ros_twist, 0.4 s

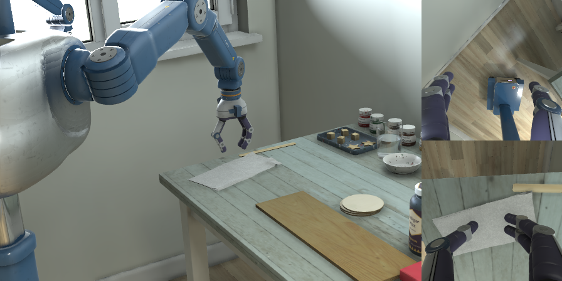R 644 -304 68, 1 2 -100, 71 -70 -1, 45, tips 0 -33 145, 12 30 146, -12 30 146. L 659 225 228, 0 0 -100, 0 -100 0, 126, tips 0 75 145, 12 -74 147, -12 -74 147. Camera -1117 -874 759, 88 32 -34, 31 -95 -8

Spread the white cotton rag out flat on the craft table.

right_twist: {linear: {x: -0.016, y: 0.030, z: -0.020}, angular: {x: 0.03, y: 0.03, z: -1.77}}
right_gripper: {position: 0.046}
right_thumb: {thumb_x: 0.000, thumb_y: 0.000, thumb_z: 0.000}
right_index: {index_x: 0.000, index_y: 0.000, index_z: 0.000}
right_middle: {middle_x: 0.000, middle_y: 0.000, middle_z: 0.000}
left_twist: {linear: {x: 0.000, y: 0.000, z: 0.000}, angular: {x: 0.00, y: 0.00, z: 0.00}}
left_gripper: {position: 0.126}
left_thumb: {thumb_x: 0.000, thumb_y: 0.000, thumb_z: 0.000}
left_index: {index_x: 0.000, index_y: 0.000, index_z: 0.000}
left_middle: {middle_x: 0.000, middle_y: 0.000, middle_z: 0.000}
